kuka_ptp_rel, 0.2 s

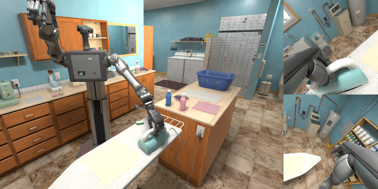R joints 119 8 37 13 -115 26, 722 26 1677, 0 0 -100, 100 0 0, 114, tips 18 -13 147, 25 124 148, 5 125 149, -15 125 145, -33 123 122. L joints 27 40 82 19 -78 37, 718 572 994, 3 -4 -100, -82 -57 0, 6, tips 18 -41 147, 25 -65 149, 5 -63 148, -14 -69 145, -33 -77 130. Torso joints 887. Camera 1574 434 1611, -93 6 -36, 7 100 -1

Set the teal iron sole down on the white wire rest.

R: PTP_REL {A1 -0.08, A2 0.03, A3 0.29, A4 0.02, A5 -0.19, A6 0.03}
L: PTP_REL {A1 -0.05, A2 0.02, A3 0.15, A4 0.00, A5 -0.08, A6 0.05}
L: GRIP(0.0)
